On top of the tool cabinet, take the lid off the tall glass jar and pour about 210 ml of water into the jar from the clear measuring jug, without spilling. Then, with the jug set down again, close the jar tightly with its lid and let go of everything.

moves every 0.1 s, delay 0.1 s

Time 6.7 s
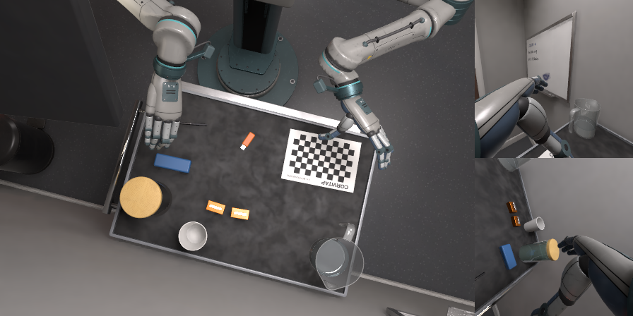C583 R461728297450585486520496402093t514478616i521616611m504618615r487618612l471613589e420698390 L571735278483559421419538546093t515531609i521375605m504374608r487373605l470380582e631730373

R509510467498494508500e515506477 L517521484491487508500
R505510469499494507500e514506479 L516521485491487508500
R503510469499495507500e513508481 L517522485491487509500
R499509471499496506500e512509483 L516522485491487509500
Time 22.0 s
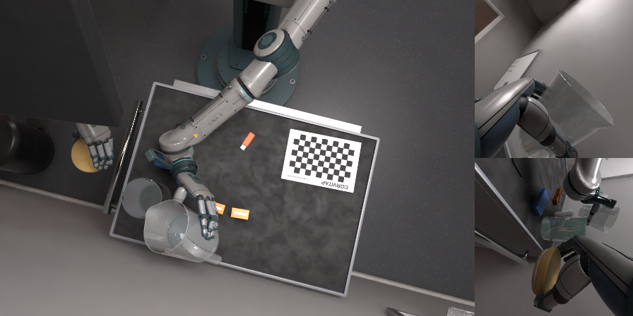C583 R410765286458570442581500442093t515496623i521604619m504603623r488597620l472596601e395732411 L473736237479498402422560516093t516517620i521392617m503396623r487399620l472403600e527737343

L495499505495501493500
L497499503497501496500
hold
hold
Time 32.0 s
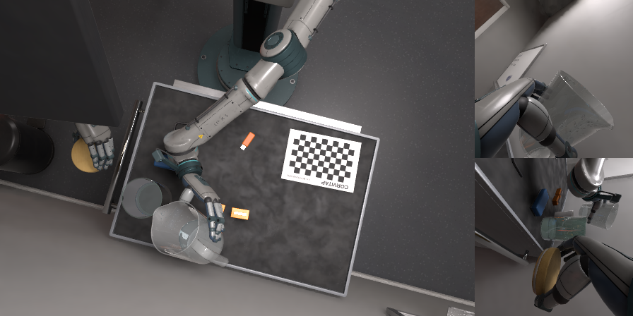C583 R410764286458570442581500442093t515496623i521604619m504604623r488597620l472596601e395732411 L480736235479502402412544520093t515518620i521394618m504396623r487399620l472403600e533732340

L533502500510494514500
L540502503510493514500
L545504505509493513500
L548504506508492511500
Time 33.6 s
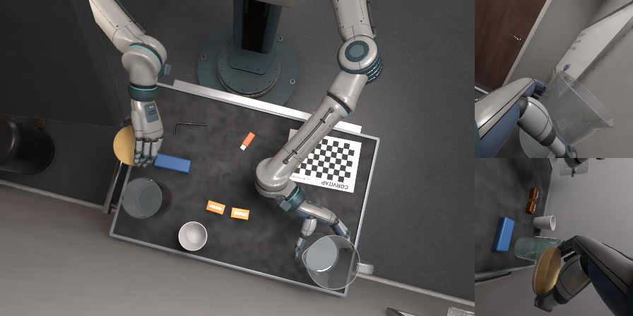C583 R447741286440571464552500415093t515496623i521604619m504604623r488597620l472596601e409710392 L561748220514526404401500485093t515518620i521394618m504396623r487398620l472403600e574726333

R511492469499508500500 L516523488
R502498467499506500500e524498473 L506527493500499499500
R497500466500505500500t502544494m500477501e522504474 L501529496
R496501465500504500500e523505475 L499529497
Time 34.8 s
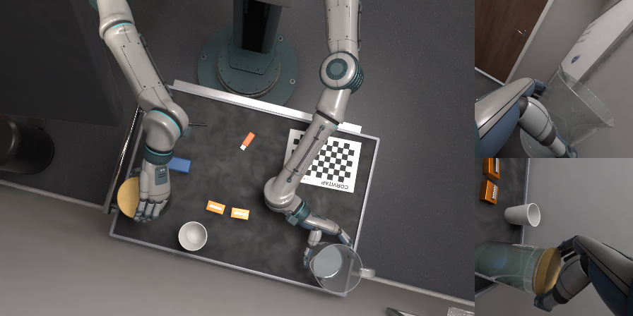C583 R449741256434571473538500407093t515496623i521604619m503604623r488597620l472596601e433712369 L565770215517526405402501483093t516518620i521393618m504396623r488399620l472403600e568741331

hold
Rt500544494m501477501 L500500500500500500500
hold
hold
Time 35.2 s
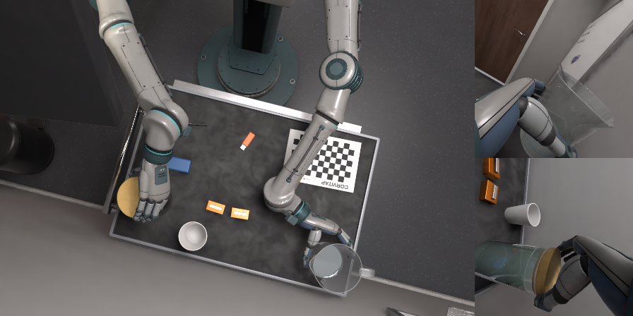C583 R449741256434571473538500407093t515496623i521604619m504604623r488597620l472596601e433712369 L565771215517525405402501483093t515518620i521393618m504396623r488399620l472403600e568741331

hold
Lt499465504i500526505m501519501r500506501l500501501
R499501500500500501500 Lt498487503i500511503m500508501r500502501l500500501
R498503500499500503500 Lt500501500i500499500m500499500r500499500l500499499
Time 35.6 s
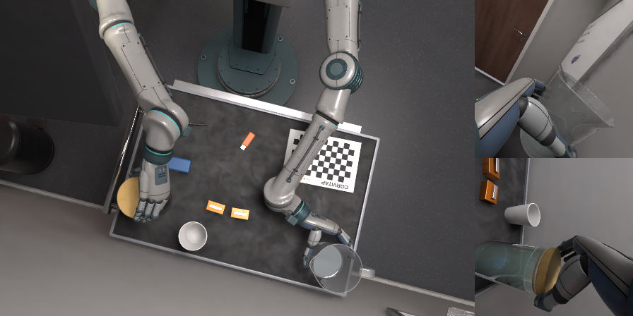C583 R448741256434570473538500407093t515496623i521604619m504604623r488597620l472596601e433712369 L565771215517525405402501483093t516517620i522392617m504396623r488398620l472403601e568741331

R498505500498500504500 Lt500503498i500498499m500498499r500498499l500496498
R499505499498500504500 Lt500505497i500497498m500496498r500496498
R499504499499500503500 Lt500508494i500489491m500485490r500481489l499487491
R500505500 Lt503513488i500482483m500483488r500481488l498484487
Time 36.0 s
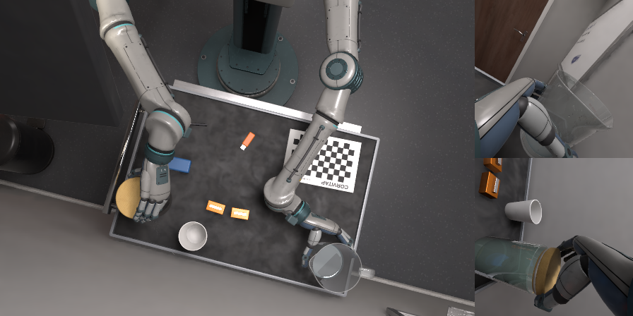C583 R448743256430566471538500408093t515496623i521604619m504604623r488597620l472596601e432712369 L565771215517526405402501483093t516523617i522386614m504389620r488390617l472397597e568741331

R500504500 Lt499510490i500488490m500488491r500487491
R500503500 L500500500t499504494i500496497m500493494r500493494
R501502501 Lt498499499l499495495
R503502501 Lt499498500
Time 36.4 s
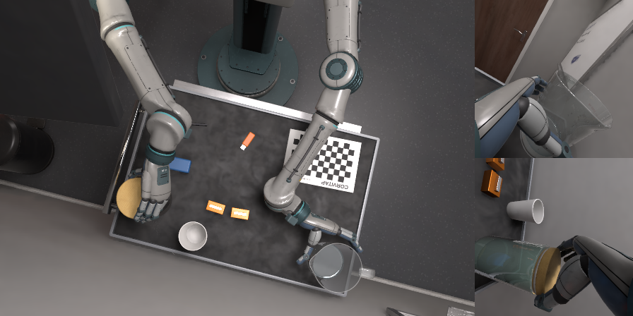C583 R448745256430566471538500408093t515496623i521604619m504604623r488597620l472596601e432712369 L565770215517526405402501483093t515533608i521375604m504375609r488375606l470383586e568741331

R503501501 Li500501500r500499499l500497496
R503501501 Lt500498500
R502501501501500498500
R500502500501500497500
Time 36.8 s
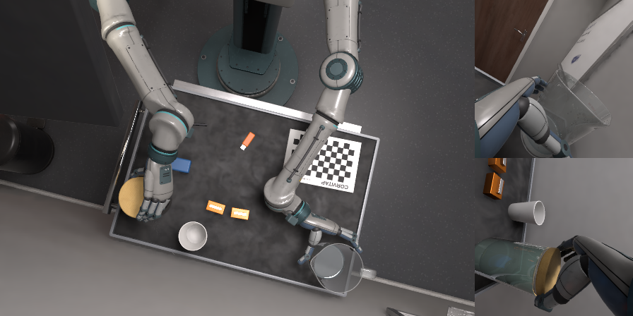C583 R449745256431567472538500408093t515496623i521604619m504604623r488597620l472596601e432712369 L565771215517526405402501483093t514530609i521376604m504374609r488374605l470380582e568741331

R499503500501500496500 Lt501501499
R499503499502500496500 Lt502502498
R499503499
R500505500500500499500 Lt502502498
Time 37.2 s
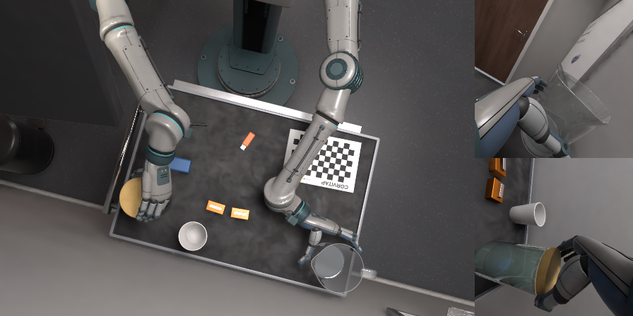C583 R449746256434570473538500408093t514496623i521604619m504604623r488597620l472596601e432713369 L565771215517526405402501483093t514530609i521376604m504374609r488374605l470380582e568741331

R500506501 Lt502503498
R499508500
R499510499
R499512499 Lt500500499
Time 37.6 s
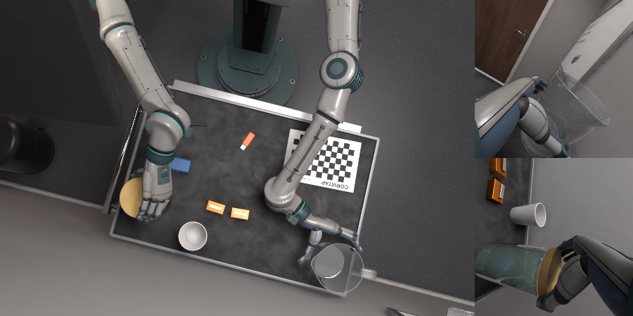C583 R449747256435570472538499408093t511497623i520604619m503604623r488597620l472596601e432713369 L566770216517526405402501483093t516532608i521376604m504374609r488374605l470380582e568741331

R498511499 Lt499499500
R499501498500500500500t507543495i500477505m502475501
R498501498501500500500
hold
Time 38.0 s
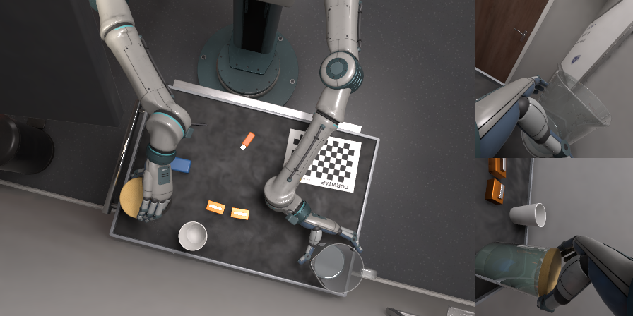C583 R449747256435570472538499408093t511497623i521605619m503604623r488597620l472596601e432713369 L565771216517526405401501483093t514531609i521376604m504374609r488374605l470380582e568741331

Rt507543495
hold
hold
R500501499
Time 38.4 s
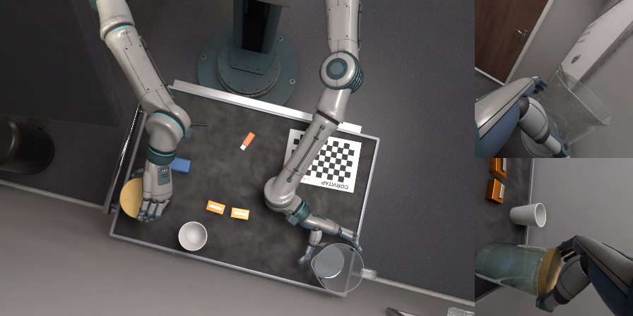C583 R449747256434570472538499408093t512497623i522605619m503604623r488597620l472596601e432713369 L565770216517526405402501483093t514531609i521376604m504374609r488374605l470380582e568741331

hold
Rt507543495i497477505m501476501
hold
R500500500500500500500
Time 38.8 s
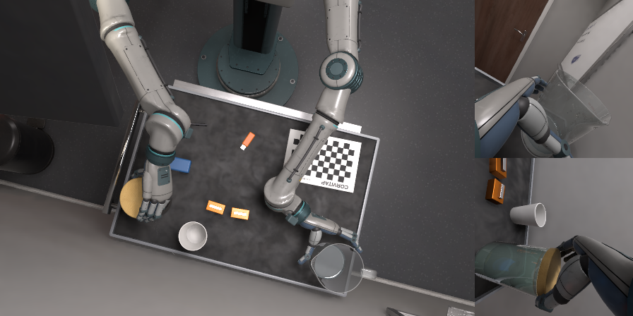C583 R449747256434570473538500408093t514496623i521604619m503604623r488597620l472596601e432712369 L565771215517526405402501483093t514531609i521376604m504374609r488374605l470380582e568741331

hold
hold
hold
hold
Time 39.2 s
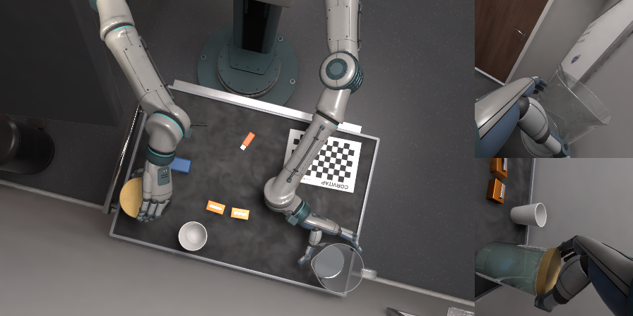C583 R449747256434570473538501408093t515496623i521604619m503603623r488597620l472596601e432712369 L565771215517526405402501483093t514531609i521376604m504374609r488374605l470380582e568741331

Rt503525500i499488503m501488501 L499498508
Rt500502500i500499500m500499500 L497495517
Rt500498499i500502499m500502499r500502500l500502499 L496493524
Rt500496498i500505497m500504498r500504500l500505498 L495493528
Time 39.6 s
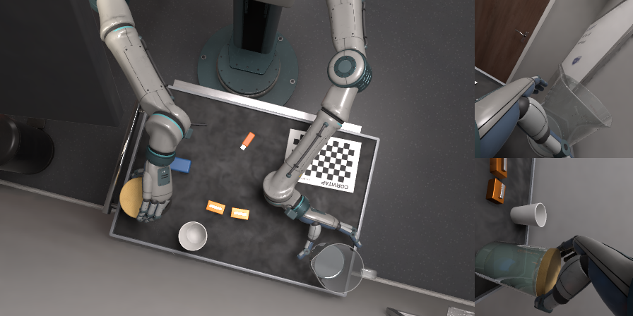C583 R449747256434570473538500408093t514494622i521606618m503605623r488598620l472596601e432712369 L564769222517526405401501483093t514531609i521376604m504374609r488374605l470380582e574735331

R500500500t501493497i500509495m500509495r500513497l500510494 L495492530
Rt502481492i500514490m501512492r500518492l499514490 L496491530
Rt502484494i500511492m501512492 L496489531
Rt499490496r500508495l500507494 L497487534
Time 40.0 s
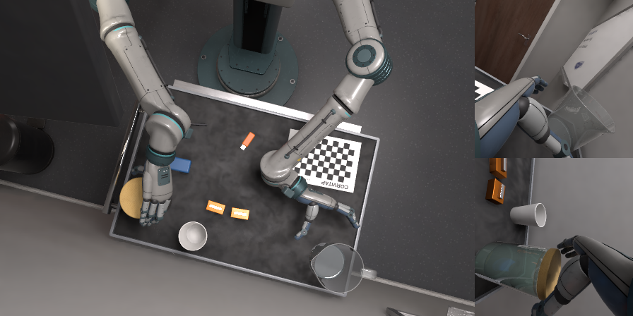C583 R449747256434570473538500408093t516477616i521619610m503617615r487615613l471611592e432712369 L562765235517525405401500483093t514531609i521376604m504374609r488374605l470380582e582725334

Rt499497498i500499499r500505497l500504496 L498484536
L498482539
Ri500498501 L499482537e514479512
R500499501r500501499l500501499 L499484533
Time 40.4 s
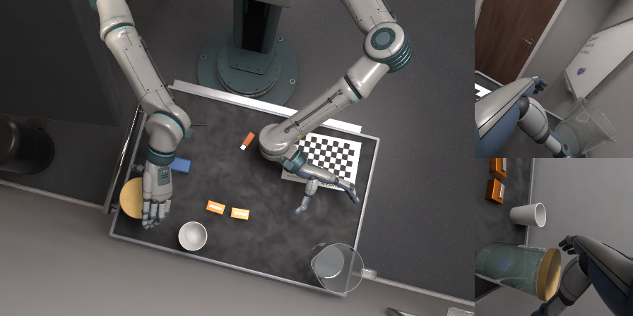C583 R449747256434570473538500408093t515475615i521618609m504620613r487620610l471615588e432712369 L561757251516526405401500483093t514531609i521376604m504374609r488374605l470380582e590715340

R499495504 L499489524
R499489509501501499500 L499492516
R499483515 L499496508
R501481521
